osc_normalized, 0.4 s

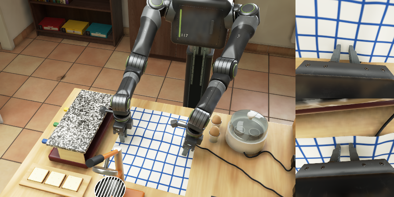R 706 -225 924, 0 0 -100, -100 -1 0, 22. L 710 57 926, -1 -20 -98, -100 1 1, 22. Camera 1641 159 2025, -73 -21 -66, -27 96 -1

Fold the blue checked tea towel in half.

[0.004, -0.002, 0.015, 0.000, 0.000, 0.000, 0.59, 0.001, 0.002, 0.016, 0.000, 0.000, 0.000, 0.60]
